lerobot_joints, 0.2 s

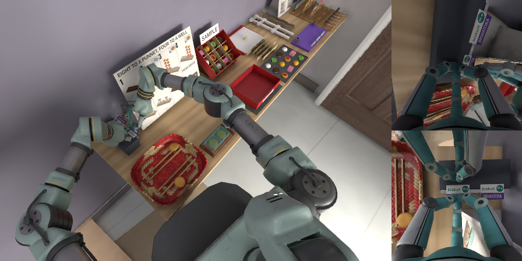R joints 84 13 -96 39 -81 88 -166, 639 -46 85, -10 52 -85, 93 -26 -27, 0, tips 0 -5 145, 5 4 146, -3 3 146. L joints 76 19 -79 74 -123 76 -1, 631 8 75, 23 -40 -89, 79 -45 41, 0, tips 0 5 147, 6 -2 146, -4 -3 146. Torso joints 299. Base. Camera 109 100 873, 38 -37 -85, -63 -77 5
{"right_j1.pos": 84.4, "right_j2.pos": 12.6, "right_j3.pos": -96.2, "right_j4.pos": 39.3, "right_j5.pos": -81.4, "right_j6.pos": 87.6, "right_j7.pos": -166.2, "right_grip.pos": 0, "right_thumb_x.pos": 0.0, "right_thumb_y.pos": -5.5, "right_thumb_z.pos": 144.7, "right_index_x.pos": 5.2, "right_index_y.pos": 3.5, "right_index_z.pos": 145.8, "right_middle_x.pos": -3.0, "right_middle_y.pos": 3.4, "right_middle_z.pos": 145.8, "left_j1.pos": 75.7, "left_j2.pos": 18.9, "left_j3.pos": -79.5, "left_j4.pos": 73.9, "left_j5.pos": -122.7, "left_j6.pos": 75.9, "left_j7.pos": -0.9, "left_grip.pos": 0, "left_thumb_x.pos": 0.0, "left_thumb_y.pos": 5.4, "left_thumb_z.pos": 146.9, "left_index_x.pos": 6.4, "left_index_y.pos": -1.9, "left_index_z.pos": 145.7, "left_middle_x.pos": -3.6, "left_middle_y.pos": -3.4, "left_middle_z.pos": 145.7, "t1.pos": 298.9, "forward.pos": 0.0, "left.pos": 0.0, "turn_left.pos": 0.0}

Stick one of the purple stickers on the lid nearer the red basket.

{"right_j1.pos": 84.7, "right_j2.pos": 12.3, "right_j3.pos": -96.3, "right_j4.pos": 38.1, "right_j5.pos": -81.3, "right_j6.pos": 88.6, "right_j7.pos": -167.1, "right_grip.pos": 11, "right_thumb_x.pos": 0.0, "right_thumb_y.pos": 9.0, "right_thumb_z.pos": 135.7, "right_index_x.pos": -16.1, "right_index_y.pos": -9.2, "right_index_z.pos": 129.3, "right_middle_x.pos": 16.5, "right_middle_y.pos": -9.6, "right_middle_z.pos": 129.3, "left_j1.pos": 74.5, "left_j2.pos": 18.2, "left_j3.pos": -79.9, "left_j4.pos": 72.1, "left_j5.pos": -122.9, "left_j6.pos": 74.9, "left_j7.pos": -1.5, "left_grip.pos": 27, "left_thumb_x.pos": 0.0, "left_thumb_y.pos": -22.2, "left_thumb_z.pos": 127.2, "left_index_x.pos": -24.6, "left_index_y.pos": 14.0, "left_index_z.pos": 117.3, "left_middle_x.pos": 27.7, "left_middle_y.pos": 15.7, "left_middle_z.pos": 115.5, "t1.pos": 298.5, "forward.pos": 0.1, "left.pos": 0.0, "turn_left.pos": 0.0}
